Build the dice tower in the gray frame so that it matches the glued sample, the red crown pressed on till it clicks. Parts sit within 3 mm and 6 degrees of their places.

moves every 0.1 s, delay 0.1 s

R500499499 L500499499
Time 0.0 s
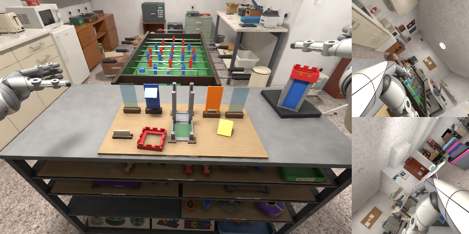C538 R577519346475499597597492525104t509490633i525612635m507613635r489613631e629489251 L419544353577503563564494423104t509510633i525388635m506387635r489387631e369611258

Li499500500m500502500
Li497500500m499521498r500511501
Li494500500m499547484r499545493
Li493500500m500557458r499563468
Lm501540454r500552443
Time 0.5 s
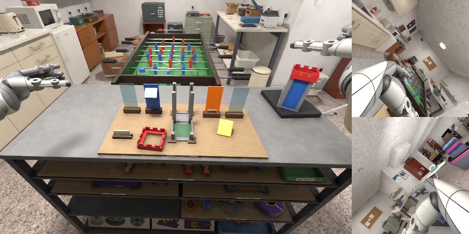C538 R577519346475499597597492525104t509490633i525612635m507613635r489613631e629489251 L419544353577503563563494423087t509510633i520388635m505425625r488420629e369611258

Lm501516468r500523451
hold
Lm500501493r501500492
Lt500498501i499501500r501500498
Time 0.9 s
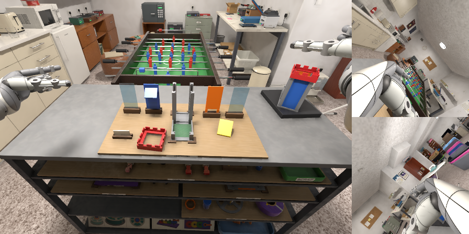C538 R577519346475499597597492525104t509490633i525612635m507613635r489613631e629489251 L419544353577503563564494423073t509510633i517389635m506453584r488457573e369611258

L506500498499499501500t501494501i500504501
L514501498498498501500t502491501i500507501
L527502499496497502500t502490500i500507499
L540505499494496504500i500504499
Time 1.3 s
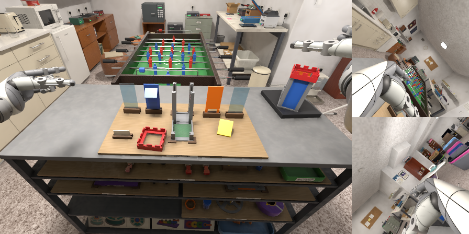C538 R577519346475499597597492525104t509490633i525612635m507613635r489613631e629489251 L423545353576505565565493424061t510503634i517399637m506453580r489457572e369611260

L549506500493495505500i500503498e513487545
L552507501493494506500t501498499i500499499e520485554
L554507501492494506500i499502500e527480561
L554508501491494506500t500496500i500504500e531474563
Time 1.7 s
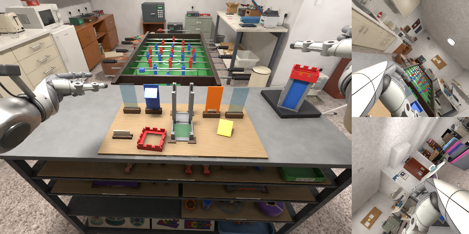C538 R577519346475499597597492525104t509490633i525612635m507613635r489613631e629489251 L443549354570517570571491431053t511497634i516401635m506453580r489457572e375606277

L554508502491494507500t500488500i500513500m500500497r500499498e527459562
L554508503490494507500t500499500i500501500m501500500r500499500e527446561
R500499498 L548508503490494507500i500496500m500500501e530444554
L543507502492495506500r500500501e523434544
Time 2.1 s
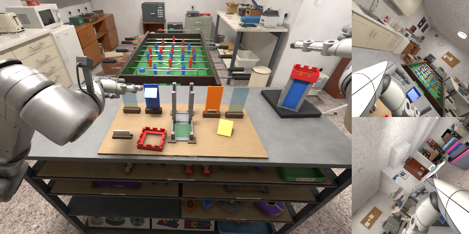C538 R577519346475499597597492525104t509490633i525612635m507613635r489613631e629489251 L466553356561531573579488439044t512491634i516408636m507453579r489456571e386590303

L539507502492496506500e515408537
L539508503491495506500e521391533
L543510505490493506500e542398528
L547511506489493507500e559423522
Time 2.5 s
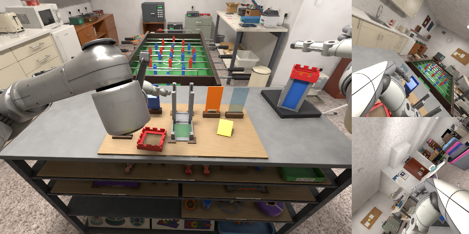C538 R577519346475499597597492525104t509490633i525612635m507613635r489613631e629489251 L483557358551543574585489448050t511494634i516404636m506453580r489456571e396554321

L550512507488493508500e566448517
L551513508488493507500e570463511
L551515508489493507500e568472506
L550516508490494507500e567475500
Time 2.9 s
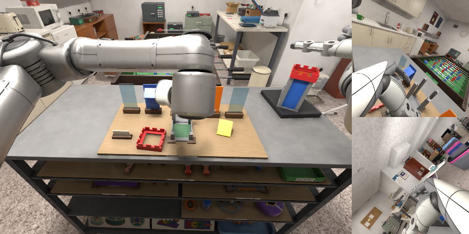C538 R577519346475499597597493525104t509490633i525612635m507613635r489613631e629489251 L504564362538559572591491460050t511494634i516404636m506453580r489456571e424528329

L549517508490494506500e567475494
L548519509491494506500e566480489
L547520510491494505500e564494488
L545523510492495505500
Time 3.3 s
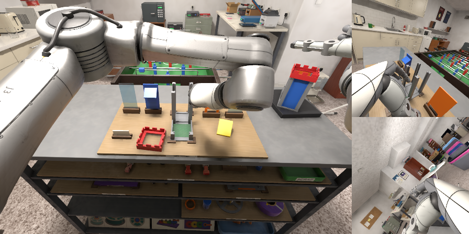C538 R577519346475499597597493525104t509490633i525612635m507613635r489613631e628489251 L525573367523571566596496471050t511494634i516404636m506453580r489456571e453518327

L543527510492496505500
L537533509493496504500e553524485
L530537507494496503500e549522482
L519533504496498502500e535520486
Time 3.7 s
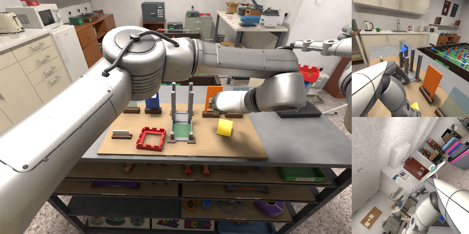C539 R576519346475499597597493525104t509490633i525612635m507613635r489613631e628489251 L542586371512580559598500480050t511494634i516404636m506453580r489456571e478525321

L508525501497499501500e518519493
L501516500
hold
hold
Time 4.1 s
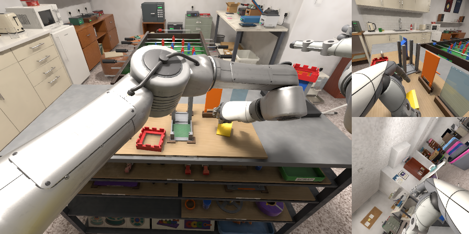C538 R576519346475499597597493525104t509490633i525612635m507613635r489613631e628489251 L546596373509582556598501482050t511494634i516404636m506453580r489456571e488532317

hold
hold
hold
hold
L497498498
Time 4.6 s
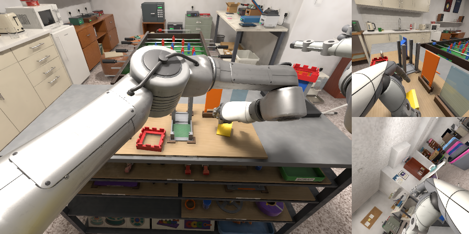C538 R576519346475499597597493525104t509490633i525612635m507613635r489613631e628489251 L546596373510582556598501482050t511494634i516404636m506453580r489456571e488532317

hold
hold
L499500498
L499505498500502500500
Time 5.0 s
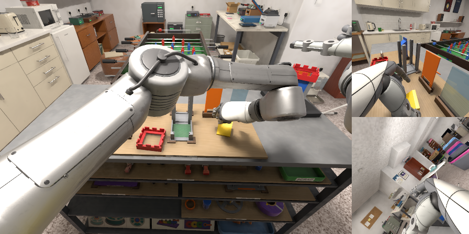C538 R576519346475499597597493525104t509490633i525612635m507613635r489613631e628489251 L545595372510582556598501481050t511494634i516404636m506453580r489456571e488531318

L498512497500503500500
L497516497500503500500
L497518497500503500500
L498515498
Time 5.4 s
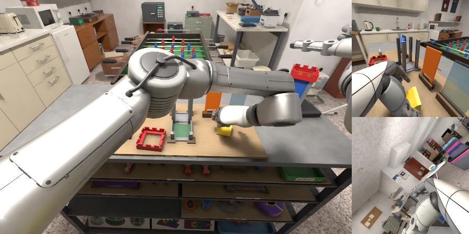C538 R576519346475499597597493525104t509490633i525612635m507613635r489613631e628489251 L545600372512582556598501478050t511494634i516404636m506453580r489456571e487533319

L499510498500501499500
L499505498
hold
hold
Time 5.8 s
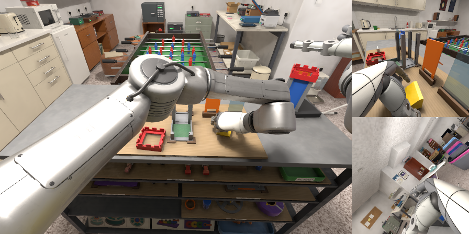C538 R576519346475499597597493525104t509490633i525612635m507613635r489613631e628489251 L545605371513582556597500476050t511494634i516404636m506453580r489456571e486536319

hold
Lt500498500i500503500
Lt501495500i500506500
Lt501491500i500509500
L499499499t502490500i500510500
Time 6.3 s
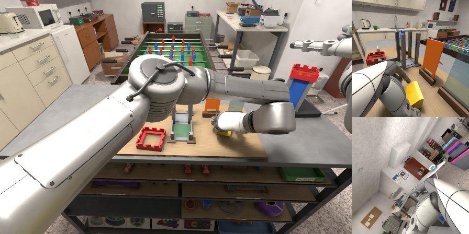C538 R576519346475499597597493525104t509490633i525612635m507613635r489613631e628489251 L545605371513582556597500476044t512491634i516408636m506453580r489456571e486536319

Lt502490500i500510500
Lt502491500i500511500
Lt501497500i500502500
Lt500498499i501506499m500500499r500500499
Lt500491498i501512497m500500497r500500497
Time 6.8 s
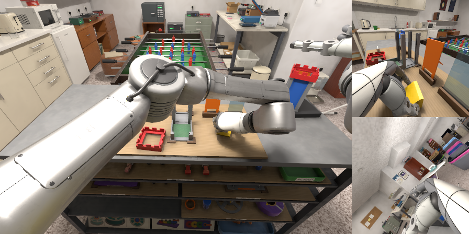C538 R576519346475499597597493525104t509490633i525612635m507613635r489613631e628489251 L545605371513582556597500476031t513482634i516417636m506453580r489456571e486536319

Lt501486498i502517497m500500496
L499495499t500484498i501515497r500500497
L498488498t501482497i501517497m500500497r500500497
L491480495501498500500t501481497m501500497r500500497
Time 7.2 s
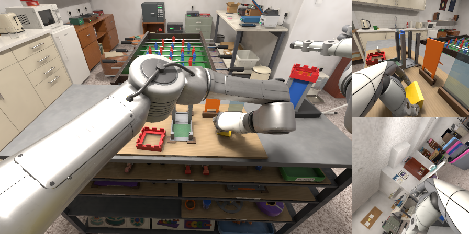C538 R576519346475499597597493525104t509490633i525612635m507613635r489613631e628489251 L545605371513582556597500476030t513483634i517420635m506453577r489456568e486536319

L480474491502496500500t501482497m501500497r500500497
L467474490502494500500t501482497m500500497r500499497e478475507
L456479490502492499500t501482497m500500497r500499497e475469506
L449485493503490500500t501482497m500500497r500499497e473469504
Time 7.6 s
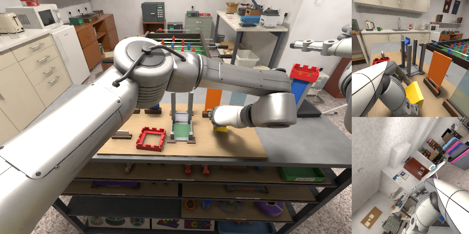C538 R576519346475499597597493525104t509490633i525612635m507613635r489613631e628489251 L537595368511581558598500481030t513482634i516420635m507453573r489456564e479527321

L446492497503489500500t501482497m500500497r500499497e470480506
L447499503502490500500t501482497m500499497e468490508
L448505508502491500500t501482497r500499499e473491506
L457511510501492500500t501482497m500499499e482496504
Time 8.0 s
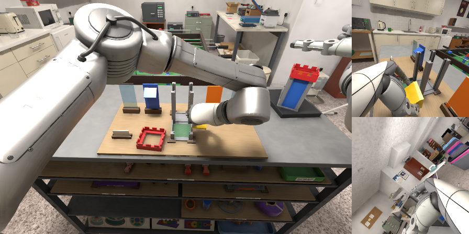C538 R576519346475499597597492525104t509490633i525612635m507613635r489613631e628489251 L516592368504578563600500494030t513482634i516420635m507453569r489454561e466517324

L473517508501494500500t501482497
L486519504t501482497
L494517501t500482497
L498512499t500482497
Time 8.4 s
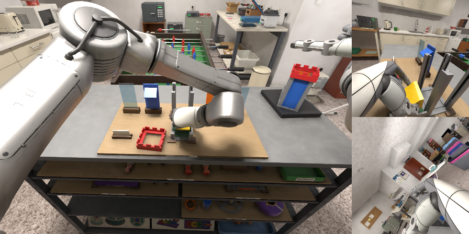C538 R577519346475499597597493525104t509490633i525612635m507613635r489613631e629489251 L503598371499576565600499502030t513482634i516420635m507452568r489454560e460518325

L499505498500499500500t500482497
Lt500482497
Lt500482497
Lt500482497
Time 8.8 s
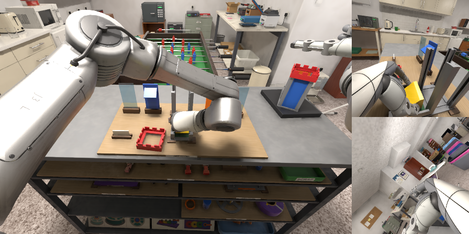C538 R577519346475499597597493525104t509490633i525612635m507613635r489613631e628489251 L503602371498576564600500503030t513482634i516420635m507452568r489454560e461520326

L499500501t500482497i503517497
L498501505502501499500t500482497
L498502508t500482497
L498501509502501499500t500482497
L499500508t500482497
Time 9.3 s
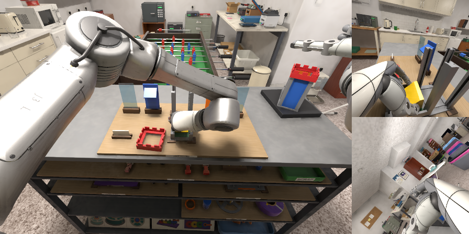C538 R577519346475499597597493525104t509490633i525612635m507613635r489613631e628489251 L502602373499575566600499503030t513482634i517420635m507452568r489454560e460521326

L499499507t500482497
L499499505t500482497
L499499502t500482497
Lt500482497
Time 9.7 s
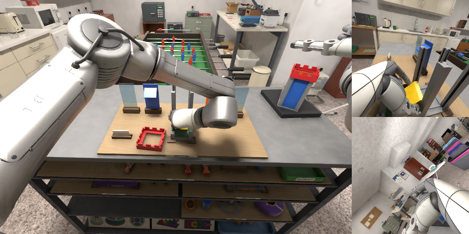C538 R577519346475499597597493525104t509490633i525612635m507613635r489613631e628489251 L502603377500575566600499502030t513482634i517420635m507452568r489454560e460522326

Lt500482497
Lt500482497
Lt500491499i500509499
L499500499499500500500t500501500i500501500
Li500499500
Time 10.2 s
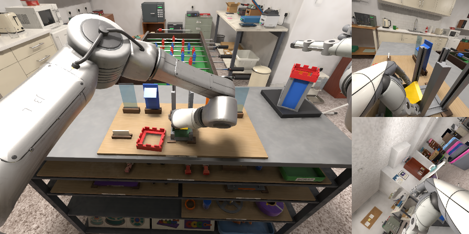C538 R577519346475499597597493525104t509490633i525612635m507613635r489613631e628489251 L502603377500575566600499502031t513482634i517419636m507452568r489454560e460522326

Lt500501500
Lt500501500i500499500
Lt499502500
Lt499506500i500495500m500500501
Lt499509500i500491500m500501506r500502505
L499497499t498510500i499489500r500501506
L499492499t498511500i499488499m500500507r500501506
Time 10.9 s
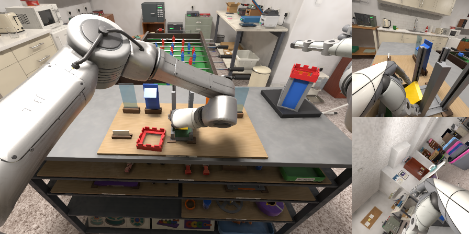C538 R577519346475499597597493525104t509490633i525612635m507613635r489613631e628489251 L502603377500575566600499502032t513483634i517417635m507452570r489454561e460522327

L501489497500500499500t498511500i499494499m500500506r500501506
L503488493500501497500t500502500i500502500m500500505
L508490488499502493500t501496500m500500503r500501503
L516492484498502488500t501494500
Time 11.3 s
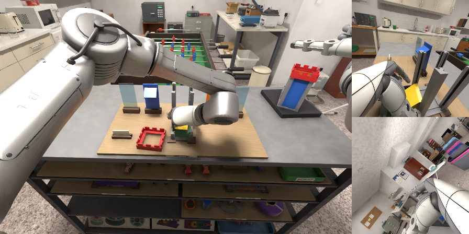C539 R577519346475499597597493525104t509490633i525612635m507613635r489613631e628489251 L503599376502575566600497501048t511494634i516407635m507453578r489456570e459519326

L519495485497503486500r500500501
L516498488496503488500i500501500
L510503493497502492500m500500501
L504510498
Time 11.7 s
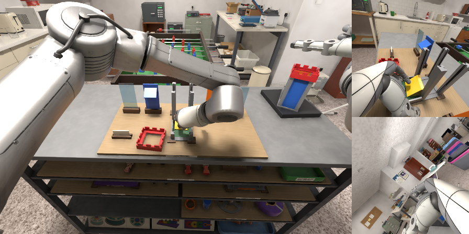C538 R577519346475499597597493525104t509490633i525612635m507613635r489613631e628489251 L511597370517576562598479498041t512488634i516410635m507453580r489456571e455517326

L500511501
hold
L499500499
hold
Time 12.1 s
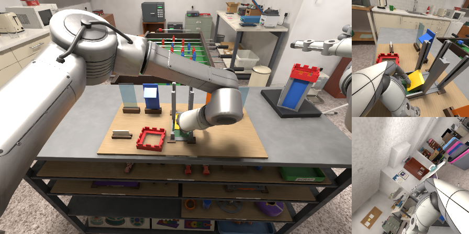C539 R577519346475499597597493525104t509490633i525612635m507613635r489613631e628489251 L513601370520576561597477498041t512488634i516410635m507453580r489456571e455520327

hold
L499501503500500499500
L499503507
L499502510
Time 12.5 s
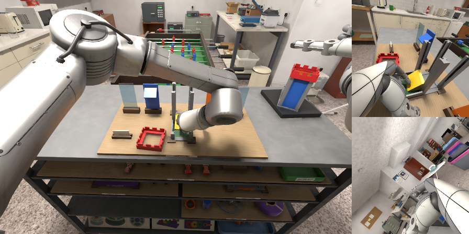C538 R577519346475499597597493525104t509490633i525612635m507613635r489613631e628489251 L513601371520576561597476498041t512488634i516410635m507453580r489456571e455520327

L499500510
L499499510
L499499510
L500500510
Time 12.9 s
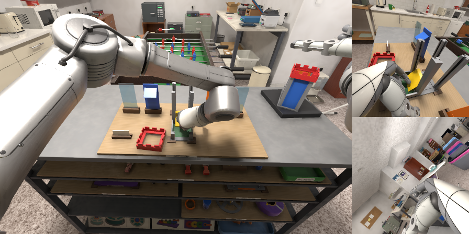C538 R577519346475499597597493525104t509490633i525612635m507613635r489613631e628489251 L513602375520576561597476498041t512488634i516410635m507453580r489456571e455522327

L500501510
L499502508
L499503506
L499503505
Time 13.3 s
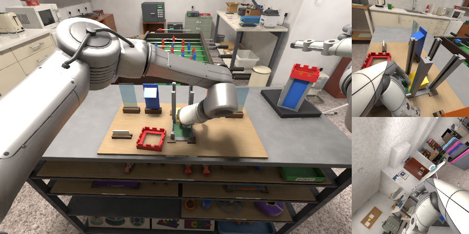C538 R577519346475499597597493525104t509490633i525612635m507613635r489613631e628489251 L513603380520577561597476498041t512488634i516410635m507453580r489456571e456523328

L499503504
L499498497
L499492488
L499486482
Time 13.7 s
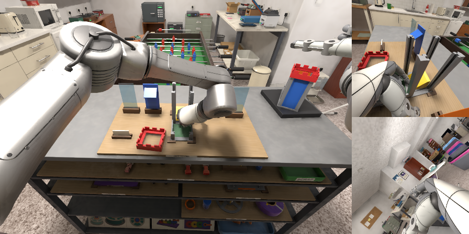C539 R577519346475499597597493525104t509490633i525612635m507613635r489613631e628489251 L513604381520576561597476498041t512488634i516410635m507453580r489456571e456524328

L498483480
L498477479
L498473480
L499476483500499500500
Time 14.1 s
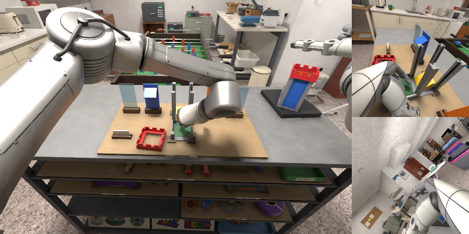C538 R577519346475499597597493525104t509490633i525612635m507613635r489613631e628489251 L513597373521576561597475497041t512488634i516410635m507453580r489456571e454518327

L499483488
L499491494
hold
hold
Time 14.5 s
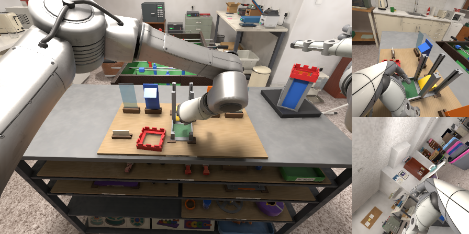C538 R577519346475499597597493525104t509490633i525612635m507613635r489613631e628489251 L513589368520576562597475498041t512488634i516410635m507453580r489456571e453513325

hold
L499499498
R501499498500501499500
R506499499498502498500
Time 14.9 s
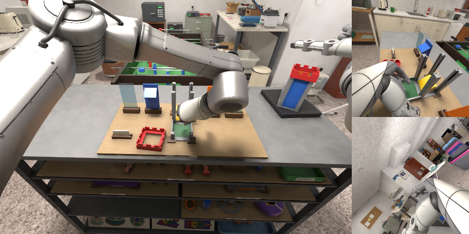C538 R577519346475499597597492525104t509490633i525612635m507613635r489613631e628489251 L513589368520576562597476498041t512488634i516410635m507453580r489456571e453513325

R513500500495504497500
R521502500492506496500e508506490
R527503500489507495500e509509487
R531505500486508495500e513512485
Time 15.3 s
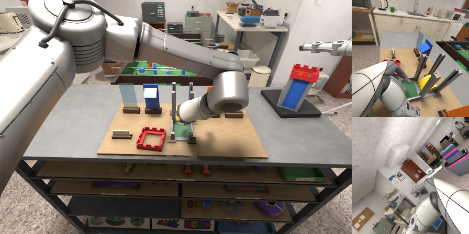C538 R584520346482509598598489519104t509490633i525612635m507613635r489613631e631492248 L513590368520576562597476498041t512488634i516410635m507453580r489456571e453513325

R533509500483507495500e515517484
R533514500480505496500e517521485
R529518500478501498500e518526487
R524521501477497499500e518529490
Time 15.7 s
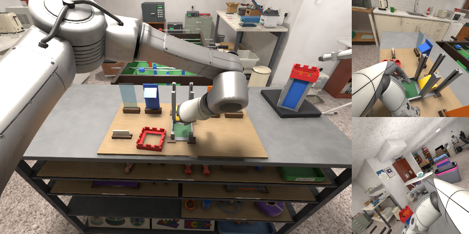C538 R599527347491536593598487514104t509490633i525612635m507613635r489613631e638499241 L513590368520576562597476498041t512488634i516410635m507453580r489456571e453513325

R516524502476492500500e518533495
R506525504476486501500e517536501
R496524507478480502500e515537507
R485521511481474502500e513538515
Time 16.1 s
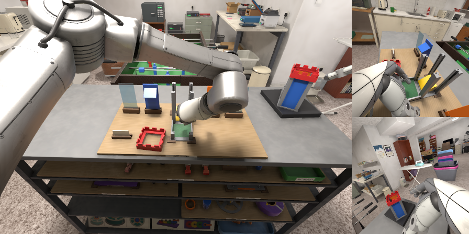C538 R604539348478565573594496533104t509490633i525612635m507613635r489613631e646514238 L512590368520576562597476498041t512488634i516410635m507453580r489456571e452513325

R476517512485471502500e510538522
R467512514489468502500e507536528
R462506515493466501500e503533533
R459500515497466501500e500528534
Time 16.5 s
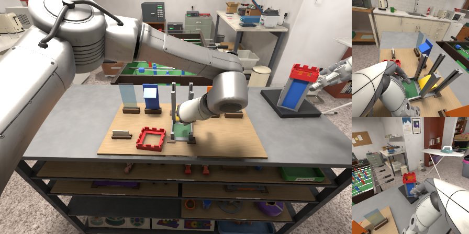C538 R592547353451577541571509570104t509490633i525612635m507613635r489613631e650529247 L512590368520576562597476498041t512488634i516410635m507453580r489456571e452513325

R458496514500467501500e496522536
R459493513503470501500e494517534
R462491511505473500500e492512532
R466490509506477500500e492509528
